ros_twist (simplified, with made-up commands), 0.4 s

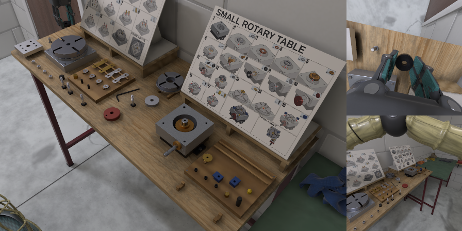R 851 264 932, 0 0 -100, 99 -16 0, 41. Base. Camera 181 -946 1650, 53 45 -71, 65 -76 0

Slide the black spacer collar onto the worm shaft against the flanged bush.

twist: {linear: {x: 0.000, y: -0.001, z: 0.008}, angular: {x: 0.00, y: 0.00, z: 0.00}}
gripper: {position: 0.030}
cmd_vel: {linear: {x: 0.000, y: 0.000}, angular: {z: 0.000}}
